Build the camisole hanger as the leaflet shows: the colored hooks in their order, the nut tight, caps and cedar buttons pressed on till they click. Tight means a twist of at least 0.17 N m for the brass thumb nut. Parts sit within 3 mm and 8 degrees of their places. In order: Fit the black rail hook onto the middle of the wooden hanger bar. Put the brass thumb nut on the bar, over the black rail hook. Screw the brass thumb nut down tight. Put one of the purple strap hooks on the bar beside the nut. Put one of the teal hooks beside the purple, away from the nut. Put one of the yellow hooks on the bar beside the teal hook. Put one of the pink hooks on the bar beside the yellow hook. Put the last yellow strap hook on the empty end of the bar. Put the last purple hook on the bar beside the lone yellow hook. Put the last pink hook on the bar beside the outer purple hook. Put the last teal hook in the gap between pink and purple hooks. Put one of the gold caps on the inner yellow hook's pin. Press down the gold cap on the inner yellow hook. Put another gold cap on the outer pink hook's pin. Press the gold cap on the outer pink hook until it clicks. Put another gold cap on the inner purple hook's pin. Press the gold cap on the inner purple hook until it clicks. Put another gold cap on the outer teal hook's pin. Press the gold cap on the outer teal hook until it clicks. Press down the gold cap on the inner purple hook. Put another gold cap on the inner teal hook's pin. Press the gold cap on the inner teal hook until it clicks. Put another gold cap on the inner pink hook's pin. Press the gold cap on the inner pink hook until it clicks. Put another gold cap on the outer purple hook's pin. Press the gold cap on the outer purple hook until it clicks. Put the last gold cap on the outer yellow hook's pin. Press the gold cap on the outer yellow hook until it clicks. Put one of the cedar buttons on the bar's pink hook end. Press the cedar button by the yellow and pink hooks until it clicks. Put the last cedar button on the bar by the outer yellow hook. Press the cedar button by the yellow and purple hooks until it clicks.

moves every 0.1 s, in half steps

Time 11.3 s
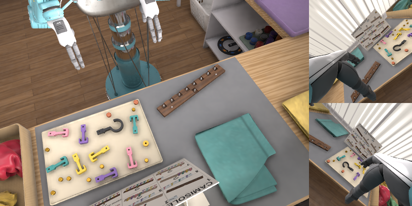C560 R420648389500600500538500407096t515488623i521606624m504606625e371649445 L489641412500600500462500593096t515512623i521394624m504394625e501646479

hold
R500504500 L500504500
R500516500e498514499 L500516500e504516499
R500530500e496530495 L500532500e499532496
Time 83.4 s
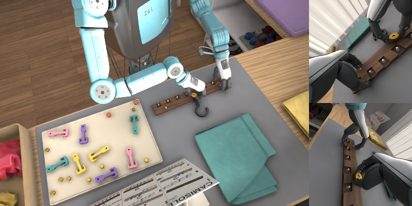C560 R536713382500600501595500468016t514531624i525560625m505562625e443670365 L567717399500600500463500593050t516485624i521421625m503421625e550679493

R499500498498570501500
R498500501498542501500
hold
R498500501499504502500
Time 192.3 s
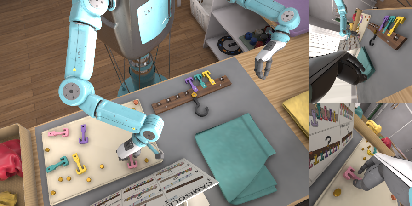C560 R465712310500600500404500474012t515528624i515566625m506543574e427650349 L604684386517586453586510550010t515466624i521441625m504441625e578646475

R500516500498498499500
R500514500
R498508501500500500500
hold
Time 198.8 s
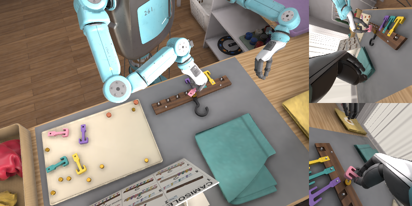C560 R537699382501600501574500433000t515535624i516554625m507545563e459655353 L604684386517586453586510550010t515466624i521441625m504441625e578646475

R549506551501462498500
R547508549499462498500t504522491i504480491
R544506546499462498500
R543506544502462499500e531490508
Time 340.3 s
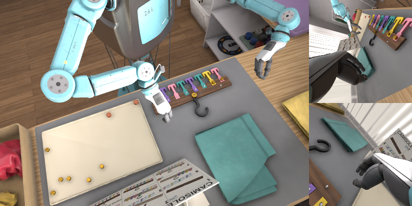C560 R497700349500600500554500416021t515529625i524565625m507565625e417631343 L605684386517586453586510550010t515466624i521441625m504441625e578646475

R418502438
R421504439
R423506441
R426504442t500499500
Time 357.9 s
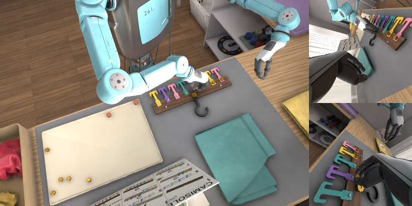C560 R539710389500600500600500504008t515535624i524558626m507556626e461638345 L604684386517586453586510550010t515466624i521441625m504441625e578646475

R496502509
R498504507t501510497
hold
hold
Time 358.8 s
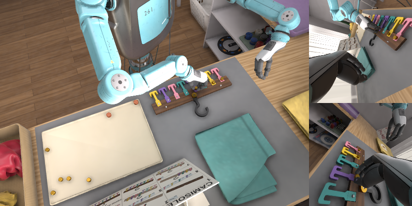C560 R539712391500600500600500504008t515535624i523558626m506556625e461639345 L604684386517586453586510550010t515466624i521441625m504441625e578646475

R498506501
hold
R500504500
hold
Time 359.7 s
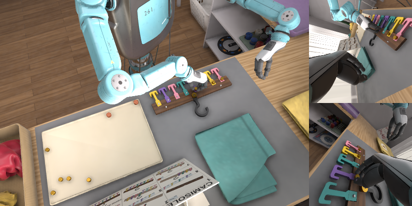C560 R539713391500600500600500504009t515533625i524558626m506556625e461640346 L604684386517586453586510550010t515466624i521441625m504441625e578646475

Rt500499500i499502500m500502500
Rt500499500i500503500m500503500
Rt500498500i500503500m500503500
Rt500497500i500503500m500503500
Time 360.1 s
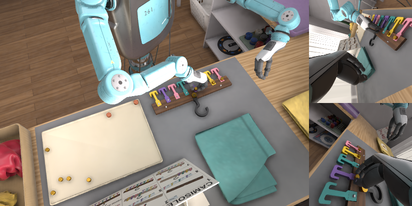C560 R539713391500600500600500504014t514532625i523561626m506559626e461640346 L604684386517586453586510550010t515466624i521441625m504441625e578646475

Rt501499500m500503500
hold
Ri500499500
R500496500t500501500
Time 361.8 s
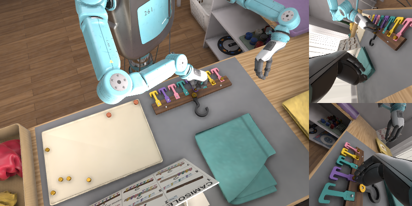C560 R538710391500600500600500504000t515540624i524553626m506554625e461638345 L604684386517586453586510550010t515466624i521441625m504441625e578646475

R500510500t500502499i499498499m500499499
R502508499t501508497i498495499m500496498
R500510500t502515494i497492497m500494497
R500512500t502516494i498492497m500493497
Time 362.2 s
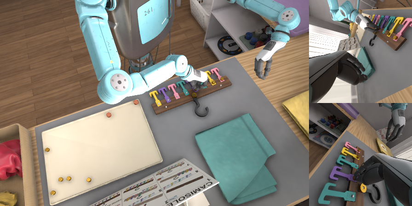C560 R539711391500600500600500504000t515542624i523550625m506550624e461639345 L604684386517586453586510550010t515466624i521441625m504441625e578646475

R498514499t501512496i499494498m500496499
R498516499t501506498i499497499m500499500
R498518499m499500500
hold
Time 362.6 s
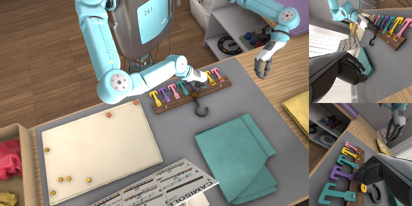C560 R539712391501600500600499504000t514541624i523548625m506549623e461640345 L604684386517586452586510550010t515466624i521441625m504441625e578646475

R498518499t501508497
Rt502509497i500498499m500499500
hold
R497514497t502511497i499497499m500498500
R497508497t502512496
R498502499t502513495i499496498m500497499
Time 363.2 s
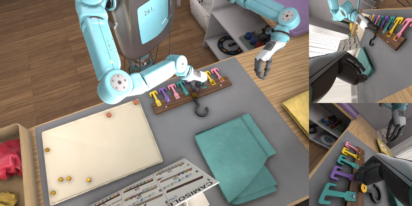C560 R538712391500600500600500504000t514542624i523548625m506549624e461640345 L604684386517586453586510550010t515466624i521441625m504441625e578646475

R498496499t502514495
R499494498t502511496i499496498m500498499
Rt501501499i500504500m500504500
R500498500t500490500i500511501m500511501
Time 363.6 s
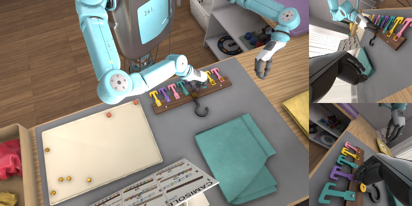C560 R538711391500600500600500504000t515543623i524551625m506552624e461639345 L604684386517586453586510550010t515466624i521441625m504441625e578646475

Rt500487501i500512500m500513501
Rt500488501i500511500
hold
hold
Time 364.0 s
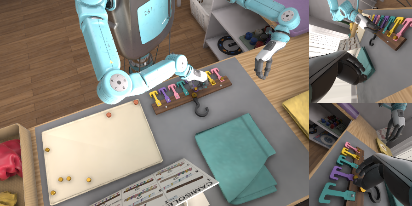C560 R538711391500600500600500504019t515530624i524564625m506564625e461639345 L604684386517586453586510550010t515466624i521441625m504441625e578646475

hold
R500502500
R500508500e502498501
R500512500
R500514500
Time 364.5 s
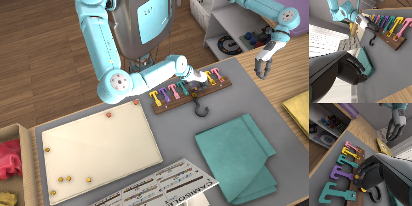C560 R538712391500600500600500504019t515530624i524564625m506564625e461639345 L604684386517586453586510550010t515466624i521441625m504441625e578645475

R498512501
R500506500
hold
hold
Rt500505500i500495500m500495500
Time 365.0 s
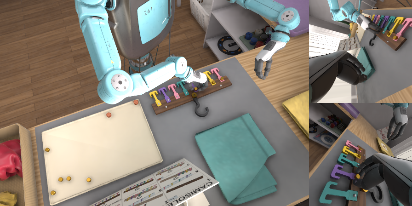C560 R538714391500600500600500504019t515530624i524564625m506564625e461640346 L604684386517586453586510550010t515466624i521441625m504441625e578646475

hold
Rt500505500i500495500m500495500
Rt500502500i500495500m500495500
Rt500499500i500495500m500499500
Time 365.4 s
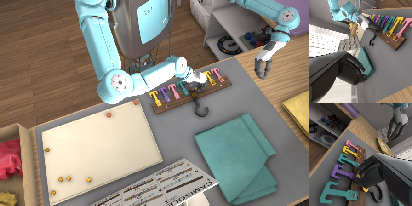C560 R538714391500600500600500504011t515534625i524559626m506559626e461640346 L604684386517586453586510550010t515466624i521441625m504441625e578646475

Rt500503499i499499499m500498499
Rt501510497i499497498m500496498
Rt501513496i499497498m500495497
Ri499496499
R501498502i499495499
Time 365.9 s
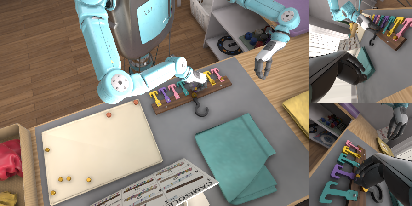C560 R538714391500600500600500504008t515535624i524558625m507558625e461640346 L604684385517586453586510550010t515466624i521441625m504441625e578646475

R501496502
R501494502m499495498
hold
Rt501512496i498494497m499494497
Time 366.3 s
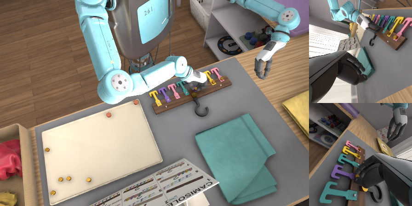C560 R538713391500600500600500504007t515536624i524558626m506558625e461640346 L604684386517586453586510550010t515466624i521441625m504441625e578646475

Rt501512496i498493497
Rt501507498i499495498m500496499
Rt501502500i500499500m500498500
Rt500501500m500499500
Rt500501500i499500500m500500499
Rt500500499i500501500m500501500
Rt500499500i500502500m500502500
Rt500498500i500503500m500503500
Rt500497500i500503500m500504500
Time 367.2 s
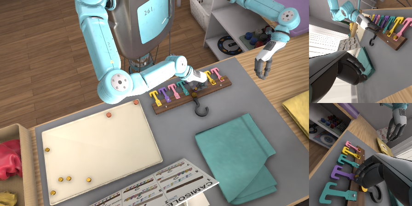C560 R538713391500600500600500504007t515536623i523558625m506559625e461640346 L604684386517586453586510550010t515466624i521441625m504441625e578646475

Rt500496500i500504500m500504500
Rt500496500i500504500
Rt500498500
Rm500501500
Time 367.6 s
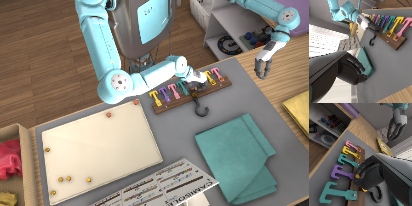C560 R538713391500600500600500504016t515532623i523563625m506563625e461640346 L604684386517586453586510550010t515466624i521441625m504441625e578646475

Rt500498501i500501501m500502501
Ri500501501
Rt500498501i500501501
Rt501498500i500501500
hold
R500498500
R500494500m501501500
R499492498
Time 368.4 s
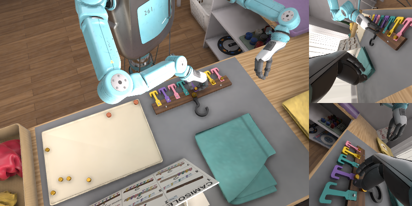C560 R538712391500600500600500504021t515529624i523564625m506564626e461639346 L604684386517586453586510550010t515466624i521441625m504441625e578646475

R499490496
R496488495
R494488493
R492488492
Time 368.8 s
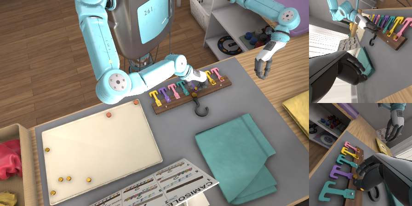C560 R537710390500600500600500504021t515529624i523564625m507565626e460638345 L604684386517586453586510550010t515466624i521441625m504441625e578646475

R489488491
R486486487500502500500
R483486484500504500500
R480486481500508500500i500501500
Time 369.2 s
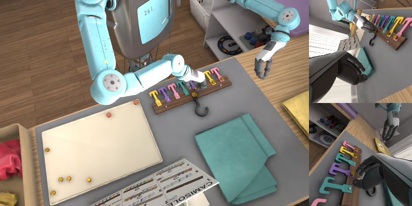C560 R534707388500600500600500502021t515529624i523564625m507565626e456636343 L604684386517586453586510550010t515466624i521441625m504441625e578646475

R475486478500510500500
R470488473500512500500
R467488470500512500500e461484488
R461490465500514500500
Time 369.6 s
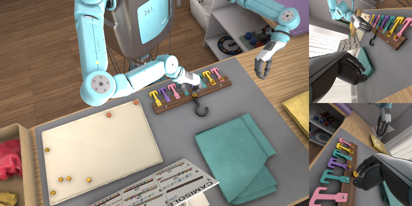C560 R528704382501600500600499494021t515529624i524565625m507565626e448634341 L604684386517586452586510550010t515466624i521441625m504441625e578646475

R458490462500516500500
R453490459501516502500
R450490454501514502500
R444490449500514500500
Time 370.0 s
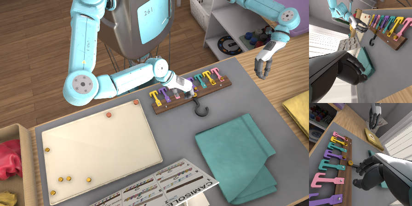C560 R518702373500600500599500483021t515529624i524565625m507565626e436631340 L604684386517586452586510550010t515466624i521441625m504441625e578646475

R441490446500516500500
R439492444500516500500
R434492442500514500500
R431494438500514500500
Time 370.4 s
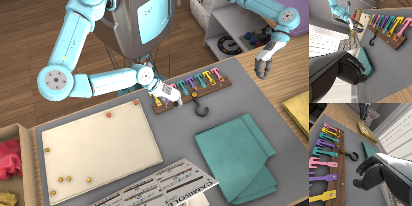C560 R505700362500600500596499472021t515529624i524565625m507565626e418625342 L604684386517586452586510550010t515466624i521441625m504441625e578646475

R428496435500516500500
R425498434500516500500
R425498432501516502500
R425498432501516502500
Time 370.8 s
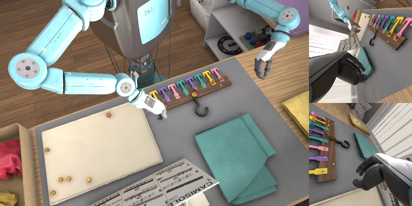C560 R491699349501600500593499462021t515529624i524565625m507565626e402618348 L604684386517586452586510550010t515466624i521441625m504441625e578646475

R422500430500516500500
R420502431500514500500
R420502431500514500500
R423504432500516500500e463484531
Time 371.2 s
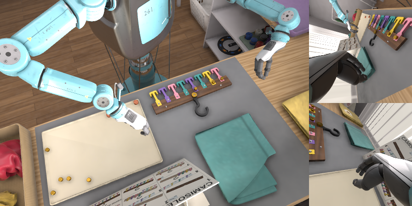C560 R472700333500600500587500451021t515529624i524565625m507565626e391612356 L604684386517586452586510550010t515466624i521441625m504441625e578646475

R427506431500516500500 Le501498502
R429508433500516500500
R430506435498516501500
R431508440499516502500
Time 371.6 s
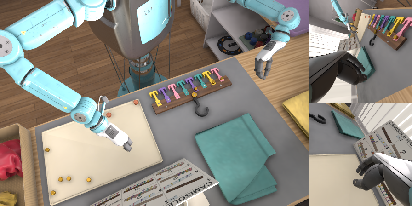C560 R458701320501600500582500442021t515529624i524565625m507565626e386609360 L605684386517586452586510550010t515466624i521441625m504441625e578645475

R436508441501516502500e493494506
R439508444500514500500
R444508447500514500500
R445512453500516500500
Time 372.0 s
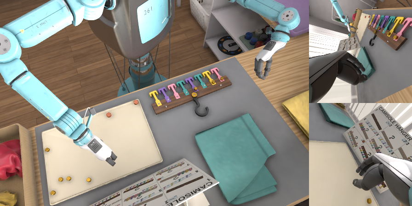C560 R444702309500600500575500434021t515529624i524565625m507565626e386607360 L604684386517586453586510550010t515466624i521441625m504441625e578645475

R452510455498516501500
R456510460498516501500
R459510464500516500500
R462510467500514500500
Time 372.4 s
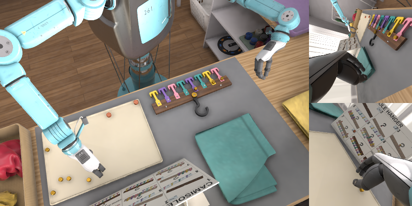C560 R433705299500600500565500424021t515529624i524565625m507565626e387608359 L604684386517586453586510550010t515466624i521441625m504441625e578645475

R467510470500514500500
R472510475500514500500
R475510478501512502500
R481510483501510502500
